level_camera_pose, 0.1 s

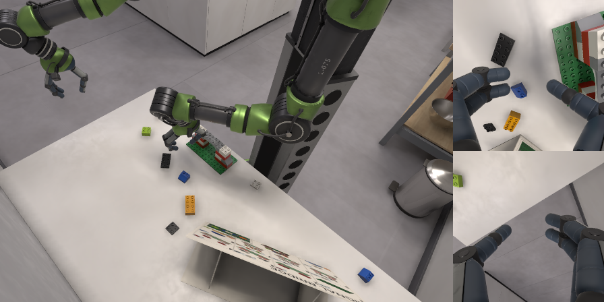R -449 666 711, 1 100 1, -94 1 -35, 46, tips 0 -33 146, 12 31 146, -12 31 146. L -69 779 598, -10 99 3, 92 8 39, 44, tips 0 31 129, 12 -30 130, -12 -30 131. Base. Camera 1629, 9 80 60, 99 -11 0
R388666428501600501406501465046t500500500i500500500m500500500 L483695399490599503592508539044t500500500i500500500m500500500 B500500500

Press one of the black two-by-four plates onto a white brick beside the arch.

Rt500500499 L471701399491600502598509519044
